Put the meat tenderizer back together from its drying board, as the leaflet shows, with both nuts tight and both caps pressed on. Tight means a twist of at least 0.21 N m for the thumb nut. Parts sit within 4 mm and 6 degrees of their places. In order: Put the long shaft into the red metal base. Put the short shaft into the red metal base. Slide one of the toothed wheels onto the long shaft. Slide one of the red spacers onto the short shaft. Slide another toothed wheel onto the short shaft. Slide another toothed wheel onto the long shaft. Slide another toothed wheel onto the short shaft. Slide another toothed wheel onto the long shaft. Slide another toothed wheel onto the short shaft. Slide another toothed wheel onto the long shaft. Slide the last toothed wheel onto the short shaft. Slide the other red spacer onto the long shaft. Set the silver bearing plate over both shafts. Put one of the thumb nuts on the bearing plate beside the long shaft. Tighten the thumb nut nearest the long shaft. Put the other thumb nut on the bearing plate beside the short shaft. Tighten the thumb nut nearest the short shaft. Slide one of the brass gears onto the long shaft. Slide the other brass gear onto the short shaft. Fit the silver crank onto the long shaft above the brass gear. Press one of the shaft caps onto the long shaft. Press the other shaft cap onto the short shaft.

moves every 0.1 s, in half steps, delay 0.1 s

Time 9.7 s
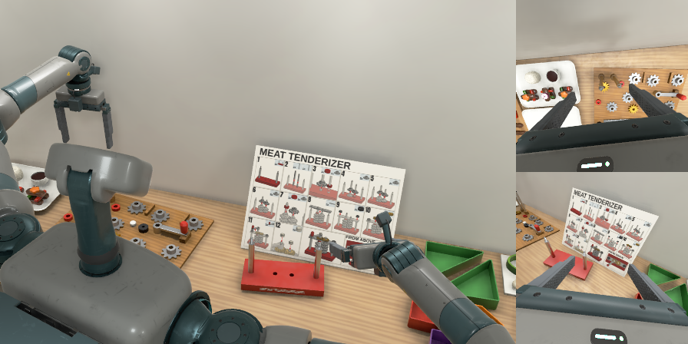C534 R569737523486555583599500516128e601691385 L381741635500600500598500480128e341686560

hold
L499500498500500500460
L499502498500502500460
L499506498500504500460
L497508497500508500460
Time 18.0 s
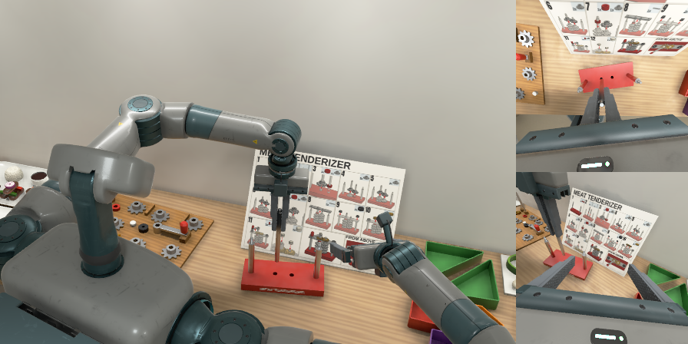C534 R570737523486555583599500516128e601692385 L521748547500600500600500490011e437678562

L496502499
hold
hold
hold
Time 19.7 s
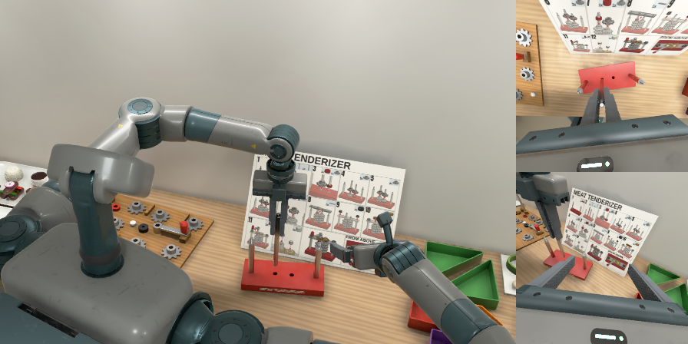C534 R570737523486555583599500516128e601692385 L520751547500600500600500490011e437680563

L497528495
L497522495
L497516495
hold
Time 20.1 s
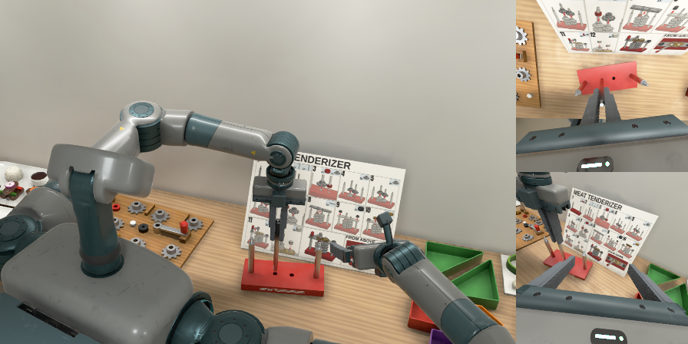C534 R570737523486555583599500516128e601692385 L520755547500600500600500490011e437682563

hold
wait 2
L496498499
L496500499
L496504499
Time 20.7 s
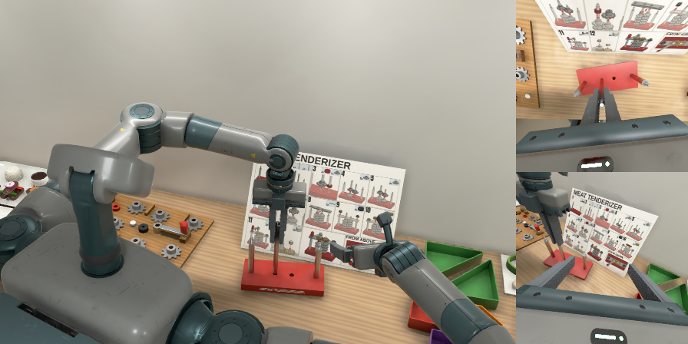C534 R570737523486555583599500516128e601692385 L520757547500600500600500490011e437683563

L496508499
L498510499
L498514501
L498516501
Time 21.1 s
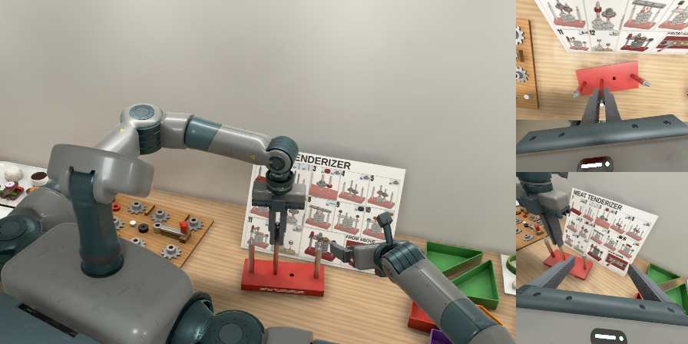C534 R570737523486555583599500516128e601692385 L520758547500600500600500490011e437684563

L498516499
L498514499
L498510499
L498506499
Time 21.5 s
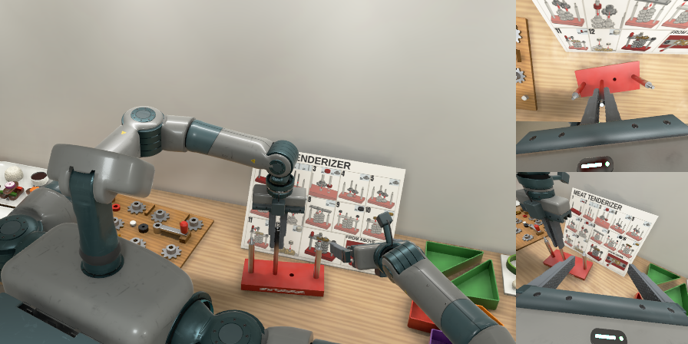C534 R570737523486555583599500516128e601692385 L520761547500600500600500490011e437686563

L498504499
hold
hold
hold
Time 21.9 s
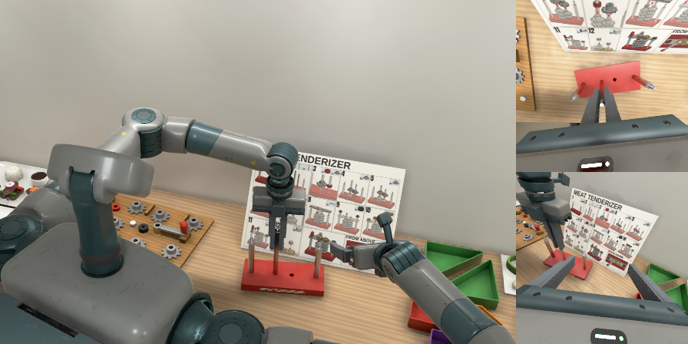C534 R570737523486555583599500516128e601692385 L520762547500600500600500490011e437687563

L496496499
hold
hold
L498498499
L498502499
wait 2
L496498499
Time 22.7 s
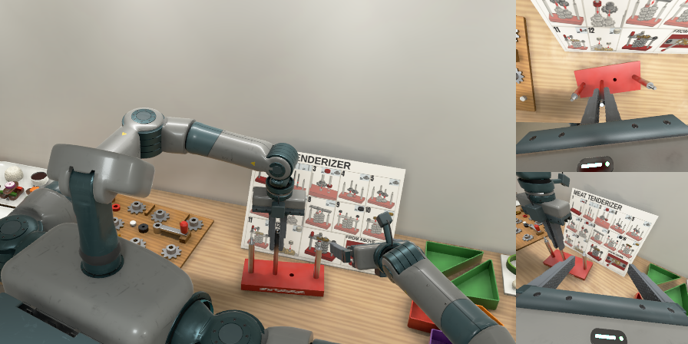C534 R570737523486555583599500516128e601692385 L520763547500600500600500490011e437687563

hold
hold
hold
L498498499500500500522
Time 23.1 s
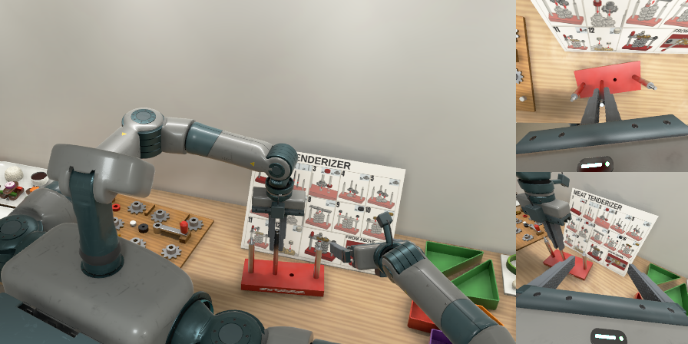C534 R570737523486555583599500516128e601692385 L520763547500600500600500490011e437687563

hold
hold
hold
hold
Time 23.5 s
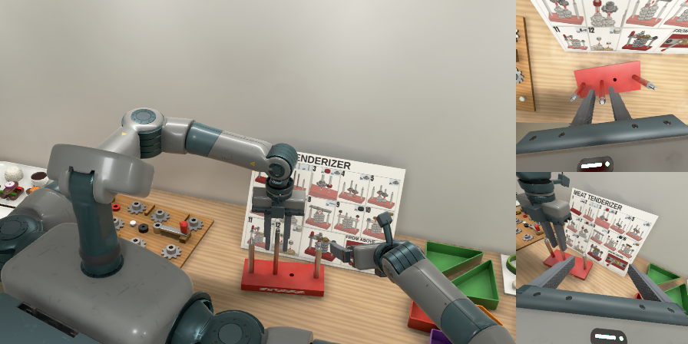C534 R570737523486555583599500516128e601692385 L520763546500600500600500490033e437687563

hold
hold
hold
hold
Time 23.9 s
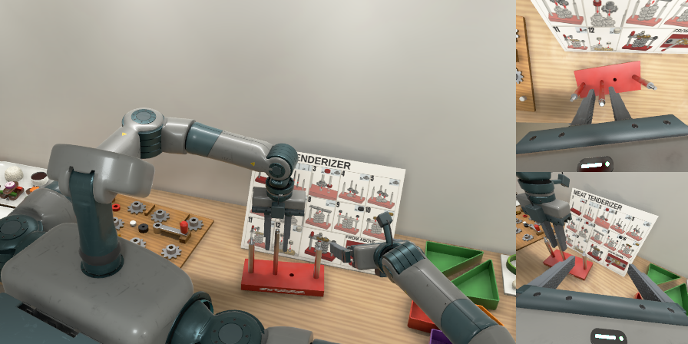C534 R570737523486555583599500516128e601692385 L520763546500600500600500490033e437687563

hold
L498488499500500500506
L498476499e505482497
L498450499
L498428499
L498404499
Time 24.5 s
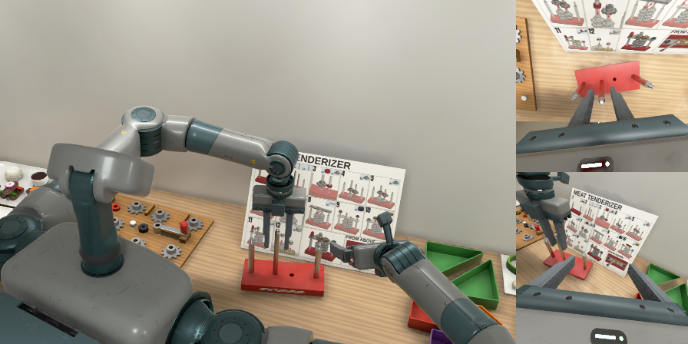C534 R570737523486555583599500516128e601691385 L520760547500600500600500490039e437685563

L494390502
L482394509
L464410520500502500500
L437438535500504500500
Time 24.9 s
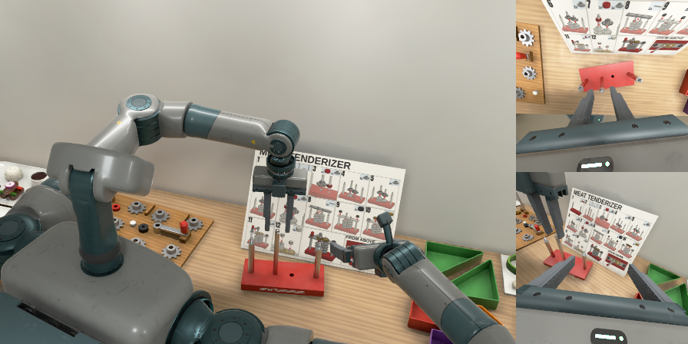C534 R570737523486555583599500516128e601691385 L520745547500600500600500490039e436676562

L416462549500506500500
L400480560500506500500
L393490566501508502500
L392496568499508502500
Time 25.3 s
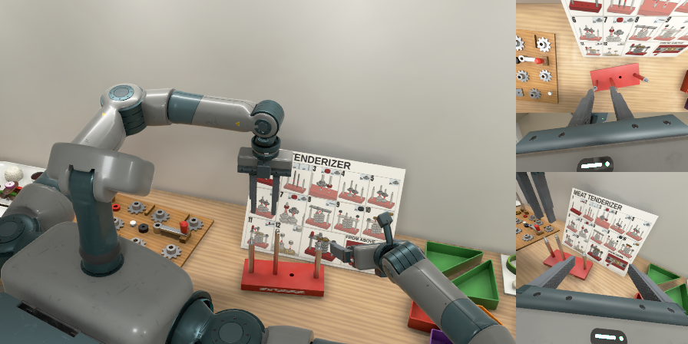C534 R570737523486555583599500516128e601691385 L509737553501600501599499488039e425672566

L392498568499508502500e398506523
L390500569498508501500
L388498569500508500500
L388498569500508500500
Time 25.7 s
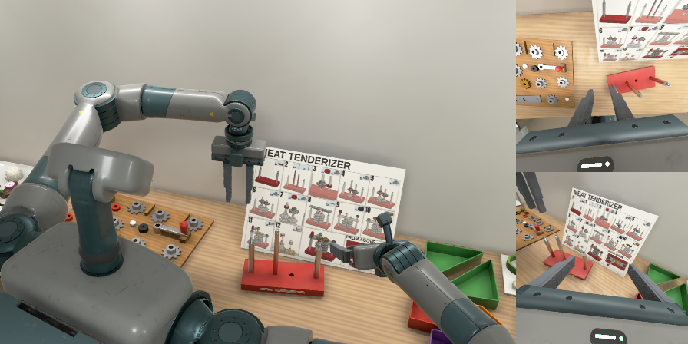C534 R570737523486555583599500516128e601691385 L493737564500600500599500483039e408673570

L390498569501508502500
L392500568501508502500
L391502571501508502500e404510499
L386502570500508500500
